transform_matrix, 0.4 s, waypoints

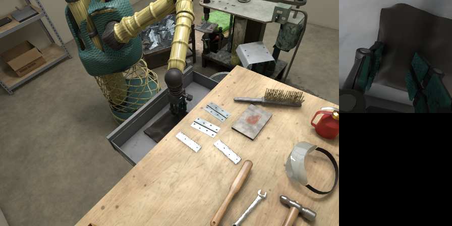R 438 -743 789, 0 1 -100, -71 -70 -1, 48. Camera 469 -1481 1673, -7 63 -77, 99 -4 -13
matrix: 0.704 -0.710 0.004 0.438 -0.710 -0.704 0.013 -0.743 -0.006 -0.012 -1.000 0.789; gripper: 0.048

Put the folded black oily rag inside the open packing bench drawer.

matrix: 0.705 -0.710 0.010 0.431 -0.710 -0.705 0.003 -0.749 0.005 -0.009 -1.000 0.821
